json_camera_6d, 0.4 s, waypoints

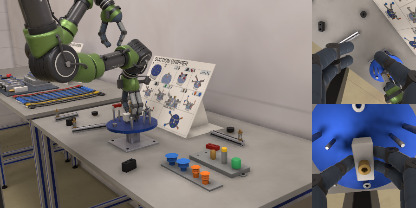R -89 36 1401, 5 97 23, 56 16 -81, 19, tips 0 -19 144, 12 18 146, -12 18 146. L -177 -253 1601, 5 97 25, 96 2 -28, 30, tips 0 24 145, 12 -23 146, -12 -23 147. Base. Camera 490, -5 -97 -25
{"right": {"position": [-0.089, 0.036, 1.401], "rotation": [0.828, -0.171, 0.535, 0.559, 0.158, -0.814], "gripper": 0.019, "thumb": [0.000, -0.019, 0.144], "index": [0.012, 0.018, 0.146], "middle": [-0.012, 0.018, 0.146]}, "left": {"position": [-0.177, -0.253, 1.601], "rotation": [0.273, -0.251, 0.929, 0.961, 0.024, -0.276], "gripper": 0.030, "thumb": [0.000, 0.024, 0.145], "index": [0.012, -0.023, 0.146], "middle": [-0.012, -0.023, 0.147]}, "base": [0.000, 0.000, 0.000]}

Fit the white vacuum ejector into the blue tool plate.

{"right": {"position": [-0.089, 0.034, 1.400], "rotation": [0.827, -0.171, 0.535, 0.559, 0.160, -0.814], "gripper": 0.022, "thumb": [0.000, -0.021, 0.144], "index": [0.012, 0.020, 0.146], "middle": [-0.012, 0.020, 0.146]}, "left": {"position": [-0.177, -0.253, 1.600], "rotation": [0.273, -0.252, 0.928, 0.961, 0.025, -0.276], "gripper": 0.030, "thumb": [0.000, 0.024, 0.145], "index": [0.012, -0.023, 0.146], "middle": [-0.012, -0.023, 0.147]}, "base": [0.000, 0.000, 0.000]}
